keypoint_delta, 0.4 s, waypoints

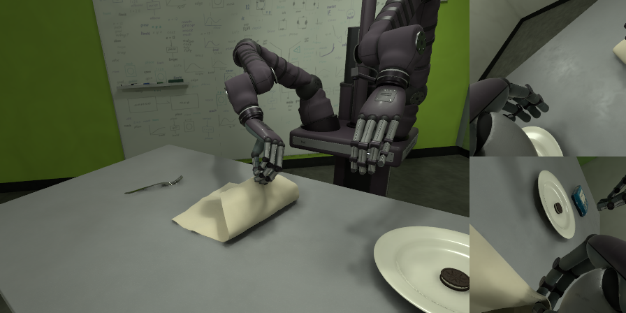R 52 321 676, -23 91 -34, 81 -1 -59, 0, tips 15 37 138, 21 50 141, 4 49 140, -13 43 136, -27 46 121. L 280 241 595, 0 100 0, 64 0 76, 114, tips 15 24 137, 21 -109 141, 4 -109 141, -13 -110 136, -28 -111 118. Camera 432, -2 36 93, 100 5 0

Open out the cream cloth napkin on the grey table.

R524558477520500483520495484t501513496i499490495m500496498r500500500
